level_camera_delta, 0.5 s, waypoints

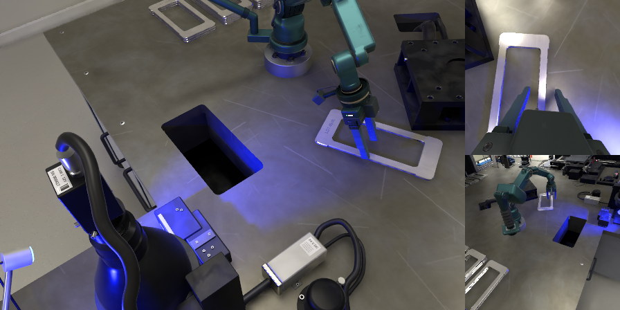R 267 704 586, 35 92 -19, -51 2 -86, 52. Camera 1547, -7 77 63, 100 9 0

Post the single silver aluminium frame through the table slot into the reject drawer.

R505529493498496500500
